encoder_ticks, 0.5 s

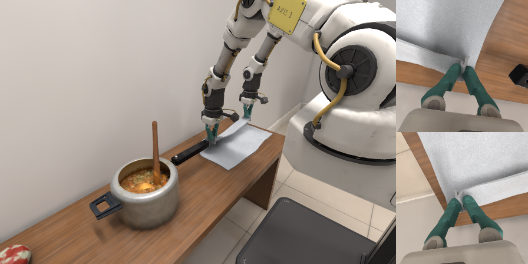R joints 13 58 1 95 -2 27 -11, 471 -271 87, -1 0 -100, 0 100 0, 3. L joints -28 62 -5 86 8 32 19, 472 -5 87, 0 0 -100, -1 100 0, 3. Torso joints 430. Camera 54 533 488, 59 -64 -49, -74 -67 -1
2199,2706,2057,3130,2027,2358,1922,3,1732,2750,1993,3029,2134,2418,2270,3,430

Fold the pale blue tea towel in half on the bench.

2226,2714,2055,3246,2020,2230,1902,5,1695,2751,2005,3145,2145,2300,2295,0,430
